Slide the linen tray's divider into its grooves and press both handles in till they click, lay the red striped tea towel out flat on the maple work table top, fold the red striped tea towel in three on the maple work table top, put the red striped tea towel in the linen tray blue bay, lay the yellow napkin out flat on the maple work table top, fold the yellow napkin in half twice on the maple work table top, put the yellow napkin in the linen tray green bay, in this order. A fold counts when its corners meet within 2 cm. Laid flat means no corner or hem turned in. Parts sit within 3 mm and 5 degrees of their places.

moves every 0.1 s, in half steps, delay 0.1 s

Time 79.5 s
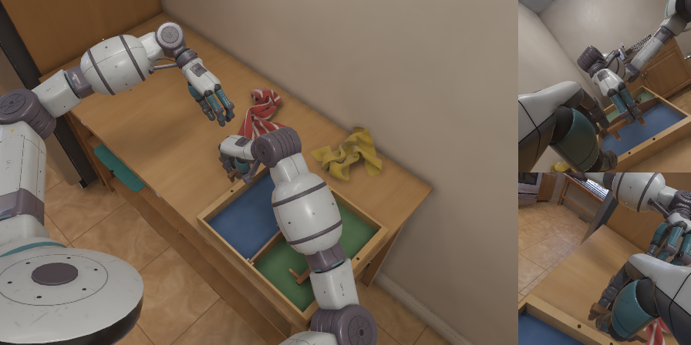C554 R482739426492600506428490568010t520542653i528572655m506573655e550741318 L469721461530591471434542563040t521473653i530412654m505412654e345700440

R496530506495500493500
R497532503
R494532502
R494530502
R496522501
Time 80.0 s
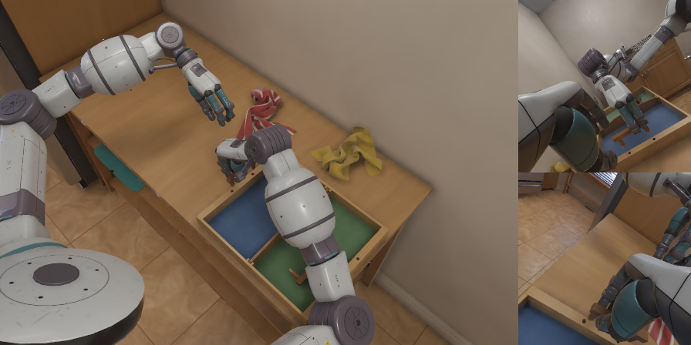C554 R481748428498600501427498569010t520542653i528572655m506573655e548742320 L469721461530591471434542563040t521473653i530412654m505412654e345701440

R498510501
R500504500t502529489
hold
hold
hold
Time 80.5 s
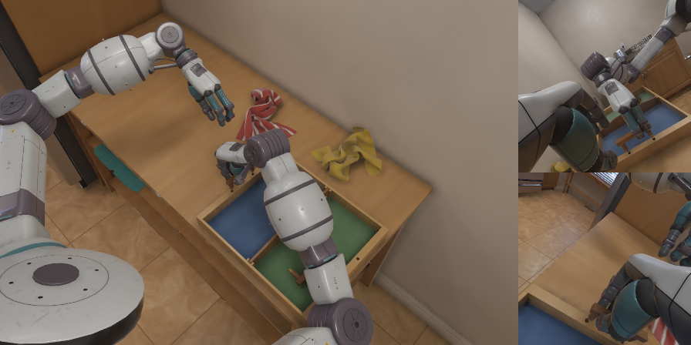C554 R480750428498600501427498569010t520542653i528572655m506573655e548743320 L469721461530591471434542563040t521473653i530412654m505412654e345701440

R500502500
R500504500500502500500
R500506500
R499506498500502500500
R499508498
R500508500500502500500
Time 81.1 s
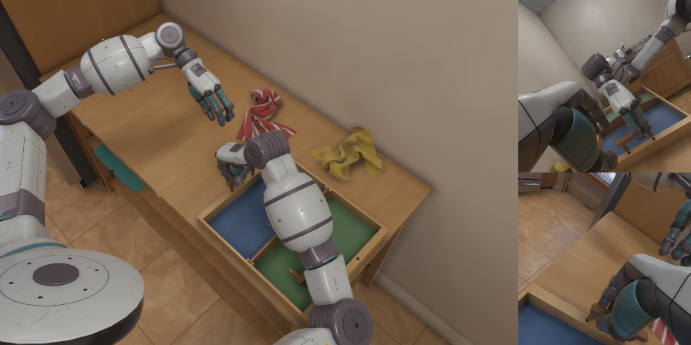C554 R480751428498600501428498569010t520542653i528572655m506573655e548744319 L469721461530591471434542563040t521473653i530412654m505412654e345701440

R500510500
R500508500
R499510498
R500508500
R500510500
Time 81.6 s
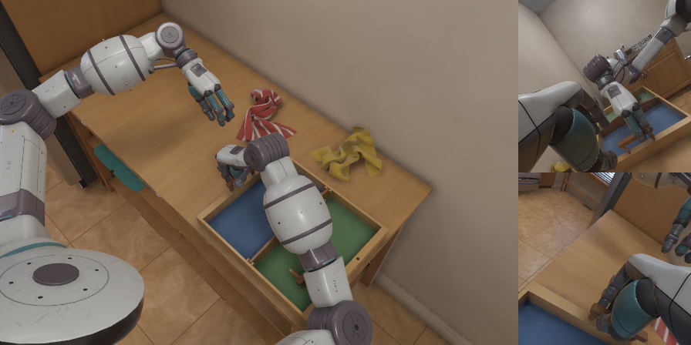C554 R480753427498600501429498570010t520542653i528572655m506573655e548745319 L469721461530591471434542563040t521473653i530412654m505412654e345701440

R501508502
R500508500
R500506500
hold
hold
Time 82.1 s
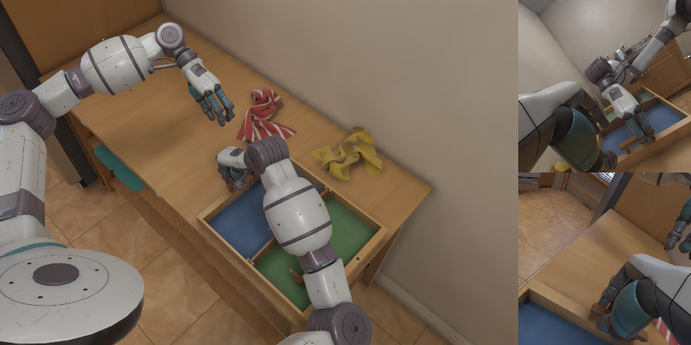C554 R480755428498600501429498570010t520542653i528572655m506573655e548746318 L469721461530591471434542563040t521473653i530412654m505412654e345701440

R500504500
R500506500
R500508500
R500510500
R500514500
R502516499
R501518497
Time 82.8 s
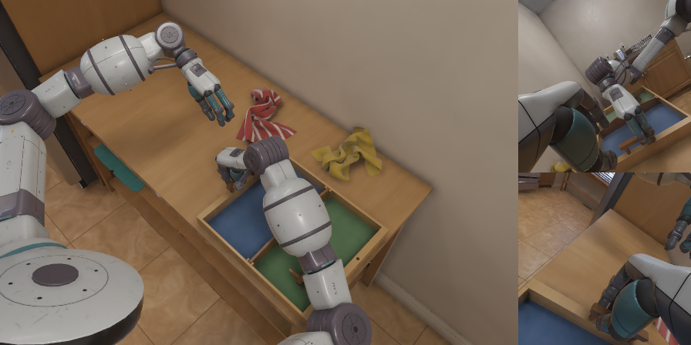C554 R480755428498600502429497570010t520543653i528572655m506573655e548746318 L469721461530591471434542563040t521473653i530412654m505412654e345701440

hold
R500518500
hold
hold
L509508494501500504500t500497500i500501500m500501500
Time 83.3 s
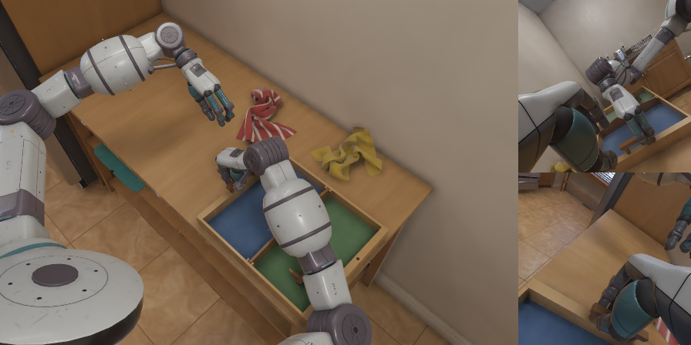C554 R480756427498600502429497570010t520543653i528572655m506573654e548746318 L469721461530591471434542563040t521473653i530412654m505412654e345701440

L518518486505500507500t500493500i500504500m500505500
L535528475511500511500i500504500
Rt504529489 L547536466515500516500t500495500i500504500m500505500
L556544458518500519500t500496500i500504500m500505500
L558550457519500520500t500496500i500504500m500505500
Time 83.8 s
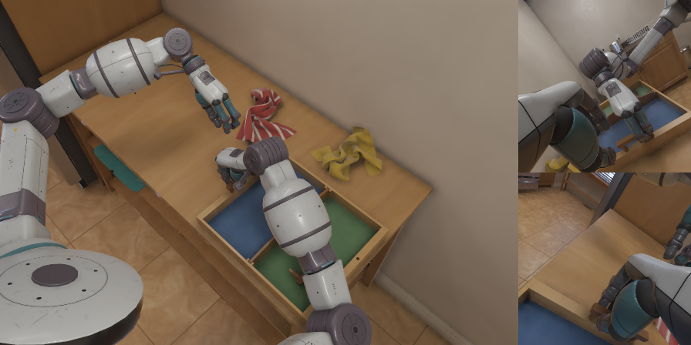C554 R480756427498600502429497570010t520543653i528572655m506573654e548746318 L474726456524594477432533565029t522466653i530416654m505417654e348700441

L560550457519500520500t500496500i500504500m500505500
L561550458519500520500t500496500i500505500m500505500e556488510
L555550461518500519500t500496500i500504500m500505500
L548546464514500514500t500495500i500505500m500505500
L533542474510500509500t500495500i500505500m500505500
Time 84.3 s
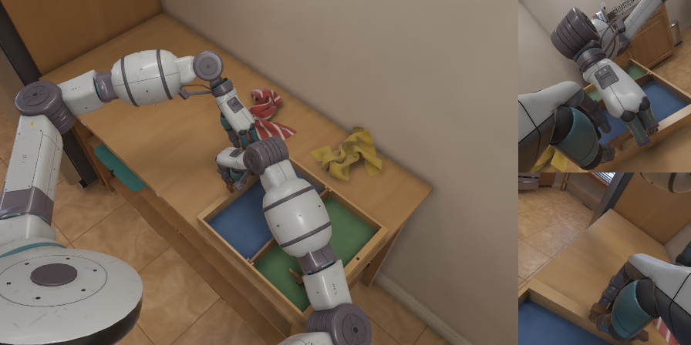C554 R480756427498600502429497570010t520543653i528572655m506573654e548746318 L488739446506600493428509569017t522460653i530422655m506424654e361696443

L521534483506500504500t499495500i500505500m500505500
L513532490t499495500i500505500m500505500
L509528494t500495500i500505500m500505500
L506522500t500495500i500505500m500505500
L504514500t500495500i500505500
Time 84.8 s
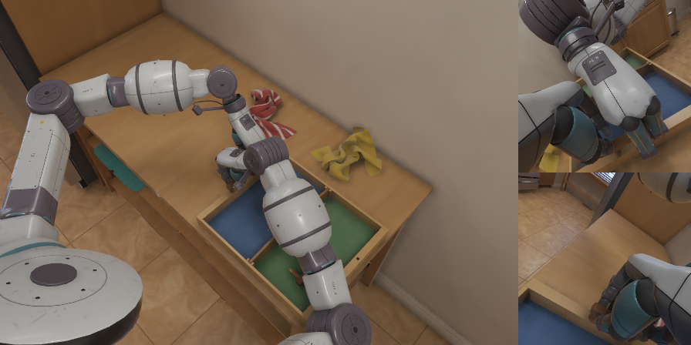C554 R480756428498600502429497570010t520543653i528572655m506573655e548746318 L493748441502600498428503569000t521452653i530430655m506433655e367696444

L503508501t500498499i500502499m500501499
Lt501490497i500507498m501504499
Lt502482493i500512495m501506497
Lt503477491i499516494m501508497
hold
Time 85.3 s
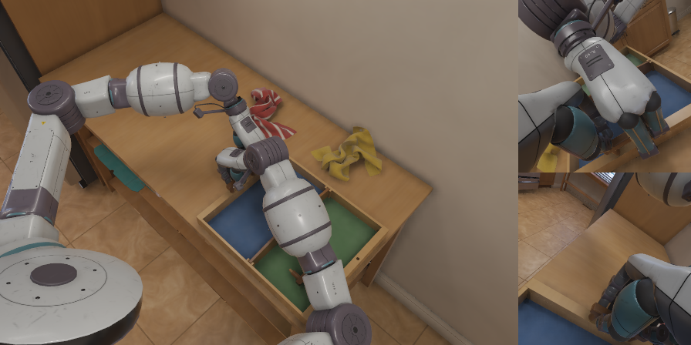C554 R480756428498600502429497570010t520543653i528572655m506573655e548746318 L494749441502600498428503569000t521447653i530434654m506437654e367697444

hold
L501502502
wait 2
L501504502
L501506502
L501510502
L501510502
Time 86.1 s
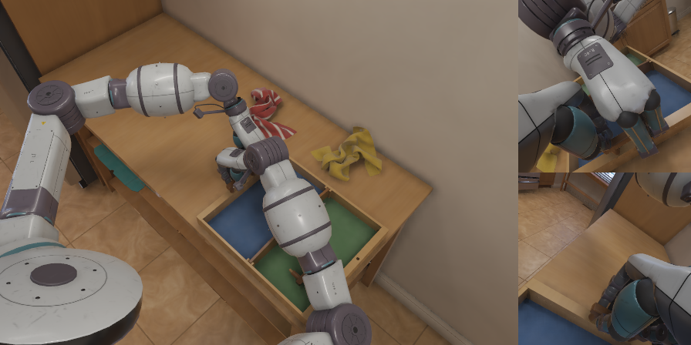C554 R480756428498600502429497570010t520543653i528572655m506573655e548746318 L494750442502600498428503569000t521446652i529434654m506438653e367697444

L501510502
L501510502
L501510502
L501510502
L501514502t503484494i500512495m500504498
L503518501t502489496i500509497m500502499
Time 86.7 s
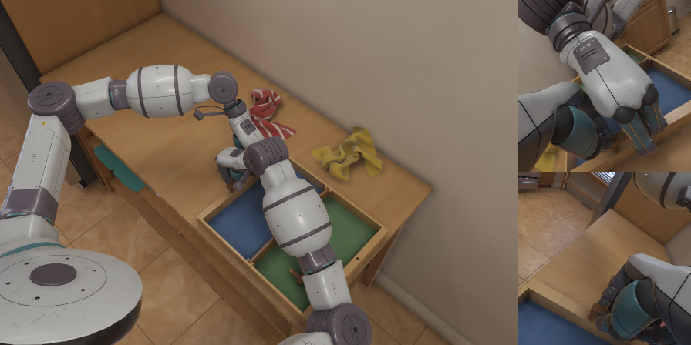C554 R480756428498600502429497570010t520543653i528572655m506573655e548746318 L493751442502600498428503569000t521446652i529434654m506438653e367698444

L503520501t502493498i500506498m500501500
L503522501t501496499i500504499m500499501
Le503514501
Rt505529489i501479492 Lm500499501
hold
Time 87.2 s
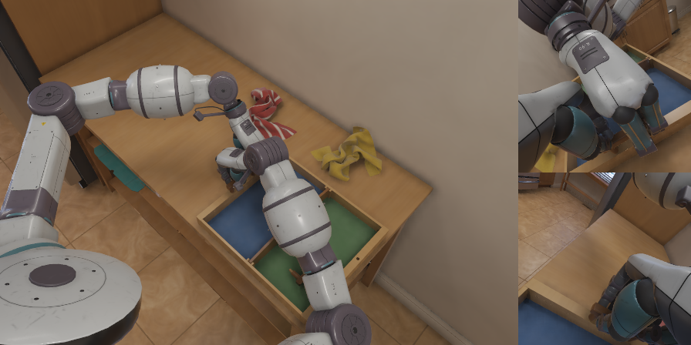C554 R480756428498600502429497570010t519543653i528572655m506573655e548746318 L494752441503600498428503569000t521448653i530435654m506439653e367698444

Lt501494498
Lt501493498i500504499
L501516502t501492497i500505498
L499510503t501491497m500499500
R502516499 L499498503
R502512499 L498482501t502488496i499508497m500501500
R500510500 L496468501t501491497i499506497m500499500
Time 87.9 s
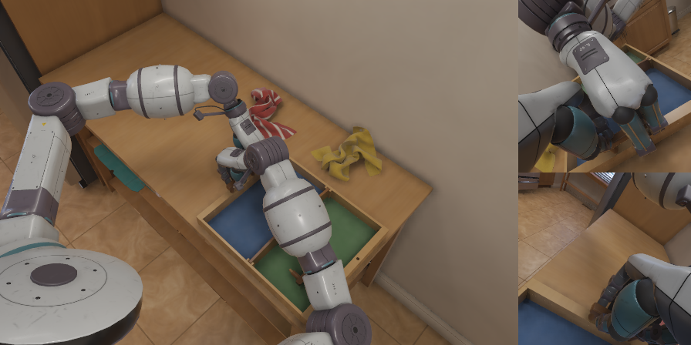C554 R480756428498600502429497570010t520543653i530572655m506573655e548746318 L493751442502600498428503569000t521447653i530434655m506438653e367698444

R500508500 L494460507497500499500t501505500i500493500m499491501
R499506498t505529489i500480492m500489495 L484460515494500496500t500521501i500484500m499480501
R499504498 L470460527489500489500t501521501i500481501m500474503
R499502498 L456460535485500484500t500521500i500483500m500483500
R499500498i499481492 L447462541482500481500t500511500i500491500e445522492
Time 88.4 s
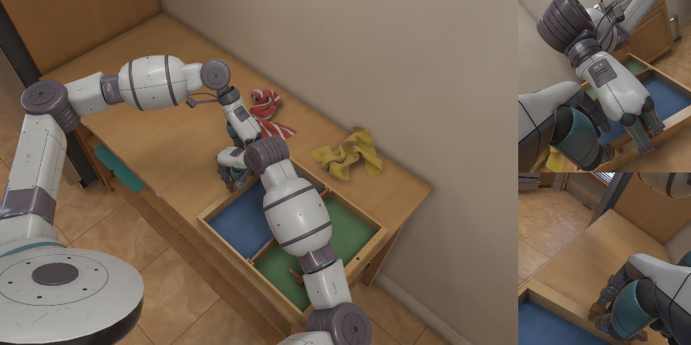C554 R481755428498600501429497570010t521542653i531572655m505573655e548746318 L488740446509599492428512569032t521467653i530416655m506413656e360697443

R499498498 L444462542482500481500
R501496497 L442460545482500481500m500499500
R499494498 L448462538483500483500
R499494496i497482493m501490495 L461472531487500488500
L475482519491500493500
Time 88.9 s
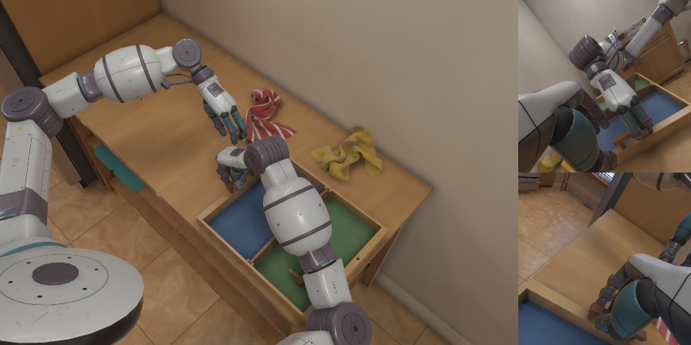C554 R480755428498600501429498570010t522542653i532572655m505573655e548746318 L476731455523595478432532565040t521473653i530412655m506412654e348700441

hold
Ri499481492
hold
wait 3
R500494500
R500492500 L499498498
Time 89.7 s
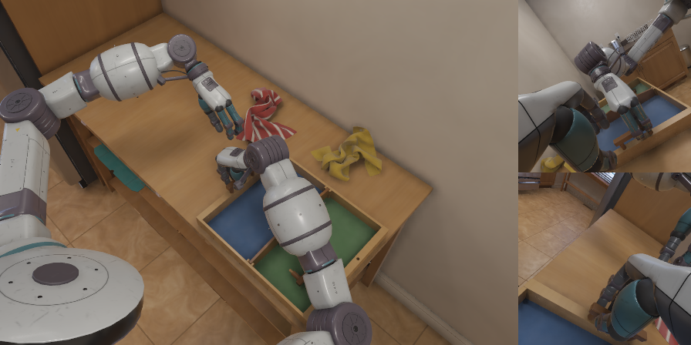C554 R480755427498600501429498570010t522542653i531572655m505573655e548746318 L475730456524594476432534565040t521473653i530412655m506412654e348701441

hold
R499494498
hold
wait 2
R500498500
hold
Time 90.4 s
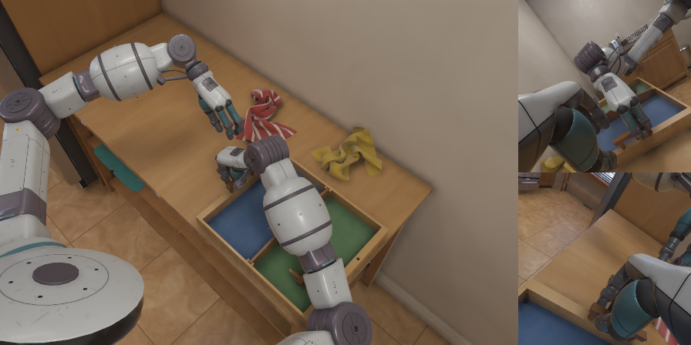C554 R480755427498600501429498570010t522542653i531572655m505573655e548746318 L475729456524594476432534565040t521473653i530412655m506412654e348700441

R500500500
hold
R500500500 L499500498
hold
hold
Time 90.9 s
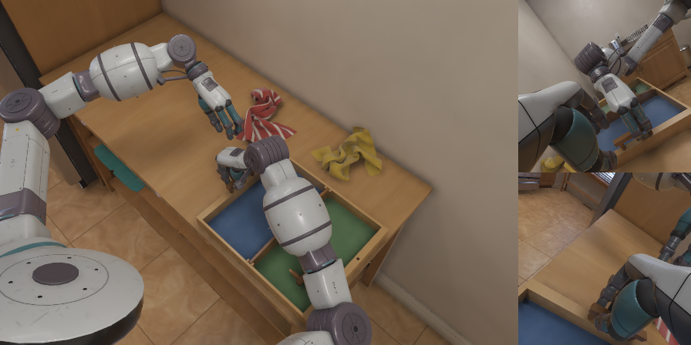C554 R480755428498600501429498570010t522542653i531572655m505573655e548746318 L474729456524594476432534565040t521473653i530412655m506412654e347700441

hold
Rt501515496i499490497m501494498
Rt499500500i500499500m500499500
Rt500499500i500501500m500501500
hold
Rt500500499i500501499m500501499 L500500500
Rt500500499m500501499
Rt500496500i500505500m500505500
Rt500491500i500510500m500508500
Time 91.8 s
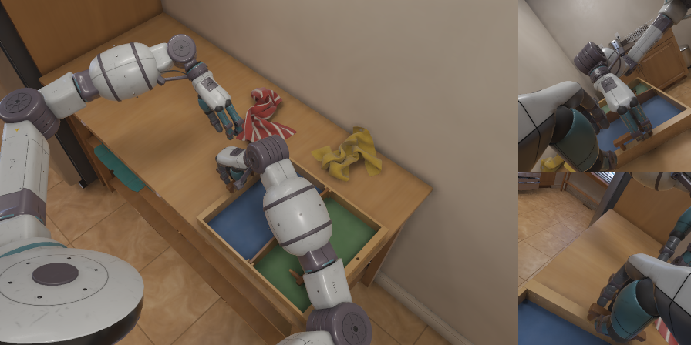C554 R480755427498600501429498570015t521540653i531575655m505576655e548746318 L474729456524594476432534565040t521473653i530412655m506412654e347700441

Rt500489500i499512500m501510500
R500500500t500491500i499510500m501509500
Ri499505500
hold
hold
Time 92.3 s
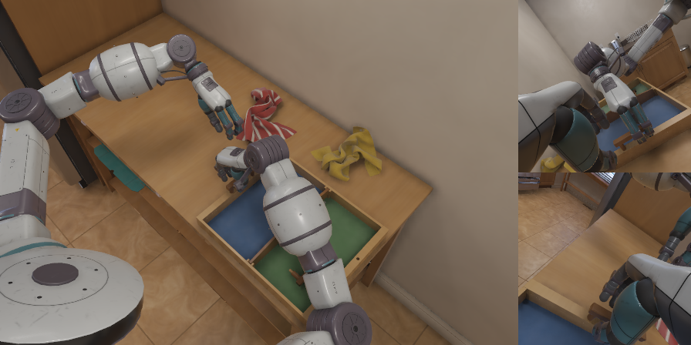C554 R480755427498600501429498570039t521528653i530588655m506588655e548746318 L474729456524594476432534565040t521473653i530412655m506412654e347700441

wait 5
R500504500
hold
hold
hold
R500492500
R502480499
